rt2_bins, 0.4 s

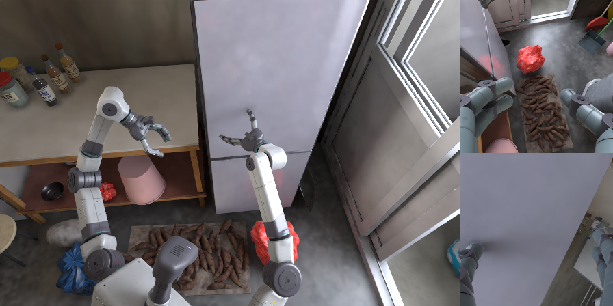R 856 206 280, 32 93 -20, -87 21 -45, 126, tips 0 -73 146, 12 74 147, -12 74 147. L 595 351 293, 28 -54 -79, -89 -46 0, 56, tips 0 37 145, 12 -36 147, -12 -36 146. Camera 242 -262 1167, 45 37 -81, 63 -78 0

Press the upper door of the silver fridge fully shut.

0 124 127 128 129 128 128 0 128 127 127 128 128 128 128 128 128 128 131 128 128 128 128 142 128 128 128 128 128 128 128 128 128
